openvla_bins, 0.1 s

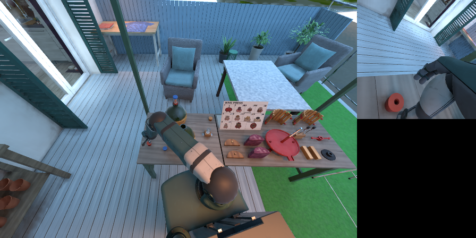R -278 178 1117, 0 61 79, -66 -60 46, 72, tips 15 3 125, 21 90 126, 4 91 125. Base. Head -15 52. Camera 1803, 0 -61 -79

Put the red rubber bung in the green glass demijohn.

128 129 129 128 128 128 193 128 128 128 128 128 128 128 128 128 128 128 128 128 128
